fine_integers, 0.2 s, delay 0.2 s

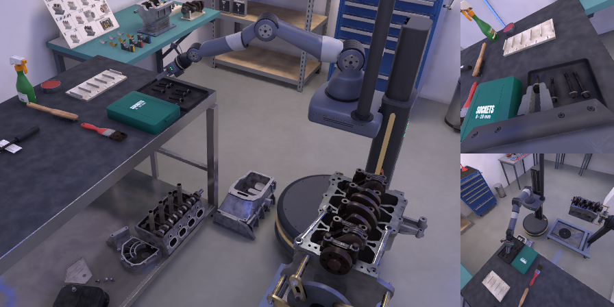R 859 242 897, 75 23 -62, 15 -97 -18, 13. Base. Camera -300 1773 1864, 37 -71 -60, -88 -47 2
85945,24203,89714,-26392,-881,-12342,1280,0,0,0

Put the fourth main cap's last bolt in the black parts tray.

85980,24139,86495,-26371,-890,-12371,0,22,-1,1
